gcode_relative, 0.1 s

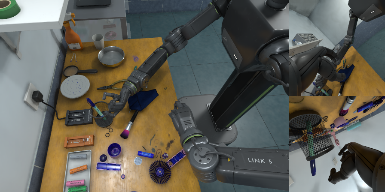R 680 174 142, 94 20 27, -13 96 -25, 29, tips 13 11 91, 13 68 91, 5 37 62, -8 34 56, -18 33 50. L 408 279 203, 4 -50 -86, -7 86 -50, 44, tips 13 -11 104, 20 -68 105, 6 -68 105, -9 -34 55, -18 -33 50. Camera 561 514 721, -7 -53 -84, -99 11 1

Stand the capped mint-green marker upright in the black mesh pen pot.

T1 G91 G1 X-16.1 Y-3.6 Z10.6 A0.0 B0.0 C0.0 S29.0
T2 G91 G1 X0.0 Y-0.1 Z0.0
